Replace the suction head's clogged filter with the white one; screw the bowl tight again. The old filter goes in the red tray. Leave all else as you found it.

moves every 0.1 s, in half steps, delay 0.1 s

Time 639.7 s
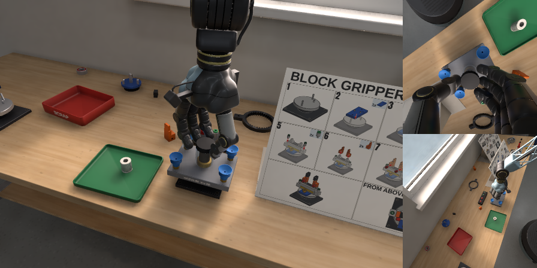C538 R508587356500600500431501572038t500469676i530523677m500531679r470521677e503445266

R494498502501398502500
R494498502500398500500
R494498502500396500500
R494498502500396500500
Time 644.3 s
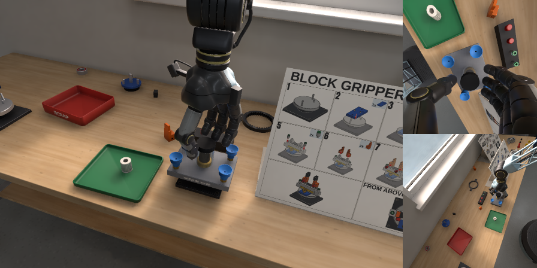C538 R507587357500600500571500571057t500459676i530538678m500539678r470539678e486442270

R500500500500604500500
R499500498500604500500
R502500499500604500500
R502500499498604501500
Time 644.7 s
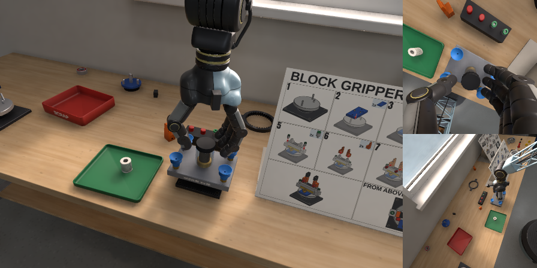C538 R507587357500600500600500506057t500459676i530538678m500539678r470539678e479442272

R500500500498604501500
R500500500500604500500
R500500500500604500500
R500500500500604500500
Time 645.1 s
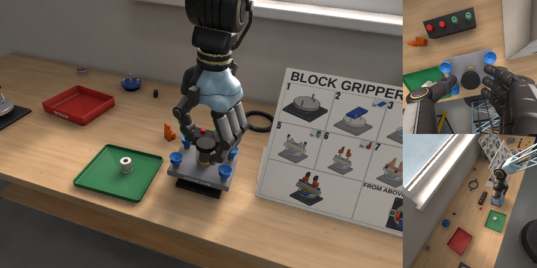C538 R507587357500600500578501438057t500459676i530538678m500539678r470539678e471443275

R500502500500604500500e465508513
R500502500499604498500
R500500500498602501500
R500500500498590501500
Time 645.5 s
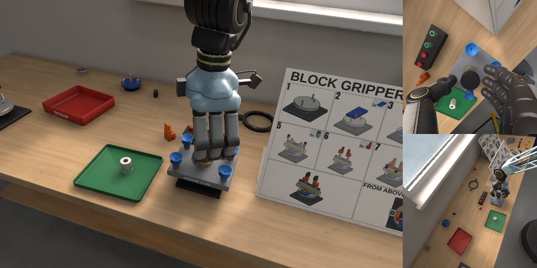C538 R507587357500600500517500402057t500459676i530538678m500539678r470539678e464444277

R502500499500574500500
R502500499499552498500
R500500500500532500500
R500500500500514500500
